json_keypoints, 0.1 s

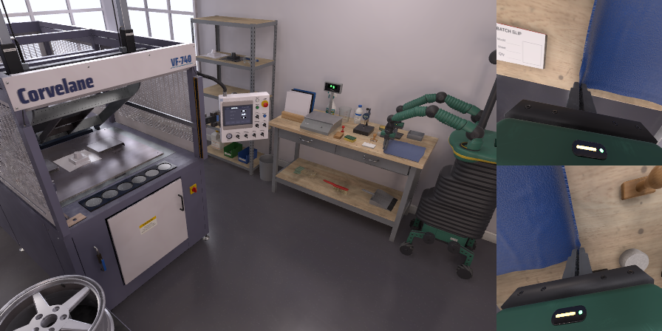R 630 -141 46, 0 0 -100, 100 -1 0, 4. L 632 141 47, 0 0 -100, -100 1 0, 4. Base. Camera 164 2800 1276, 50 -70 -50, -81 -58 0
{"right": {"points": [630.7, -141.4, 165.7, 618.3, -141.2, 45.7, 641.9, -141.3, 45.6]}, "left": {"points": [632.5, 141.9, 166.8, 619.9, 141.5, 46.8, 644.3, 141.4, 46.8]}, "base": [0.0, 0.0, 0.000]}

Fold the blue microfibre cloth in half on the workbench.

{"right": {"points": [628.5, -141.8, 167.1, 618.1, -141.7, 47.2, 638.1, -141.8, 47.1]}, "left": {"points": [631.6, 142.4, 167.0, 621.3, 142.1, 47.0, 641.3, 142.0, 46.9]}, "base": [0.0, 0.2, 0.000]}
